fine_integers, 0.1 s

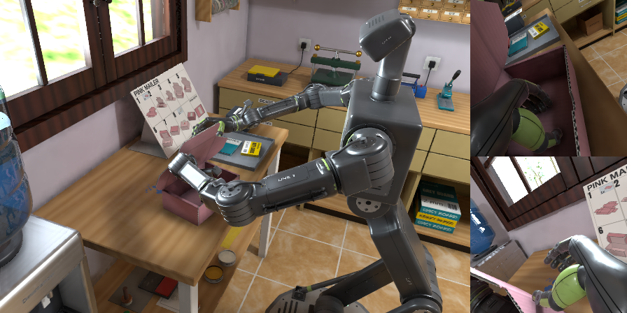R 570 -104 988, 16 93 -33, 97 -8 24, 47, tips 17 13 125, 21 74 125, 4 74 125, -13 75 122, -27 76 109. L 500 31 838, -17 -3 -98, -4 100 -3, 39, tips 16 -22 123, 21 -78 125, 4 -74 124, -12 -77 121, -27 -82 109. Base. Camera 141 1022 1644, 22 -83 -52, -96 -29 5
57001,-10392,98775,-14588,-15834,-12838,4667,1653,1257,12487,2082,7429,12542,404,7419,12529,-1266,7490,12182,-2711,7628,10898,49966,3063,83762,604,-29692,466,3905,1587,-2185,12350,2070,-7768,12518,428,-7413,12397,-1233,-7728,12122,-2691,-8231,10876,0,0,0

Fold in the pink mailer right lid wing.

58169,-11809,99099,-15356,-15395,-13299,4642,1593,1414,12485,2079,7434,12539,407,7424,12526,-1263,7495,12179,-2715,7643,10898,49844,3201,83146,605,-29619,358,4714,1521,-1645,12432,2068,-7781,12526,403,-7905,12559,-1275,-7971,12169,-2693,-8292,10906,0,-5,-3
